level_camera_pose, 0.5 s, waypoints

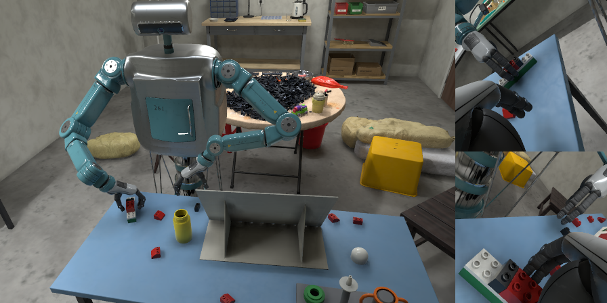R -409 823 960, -1 100 0, 96 1 28, 47, tips 15 15 124, 24 78 125, 7 78 125. L -170 795 1029, 0 100 0, 96 0 27, 96, tips 16 12 123, 23 -106 124, 7 -107 126. Base. Camera 859, -2 52 86, 100 3 0
R398706490499600500596501528047t500500500i500500500m500500500 L458699507500600500596500527096t500500500i500500500m500500500 B500500500

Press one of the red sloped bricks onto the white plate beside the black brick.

R393691489500600500596500528047 L453685493500600500585500552061t500476501i500523501m500521500
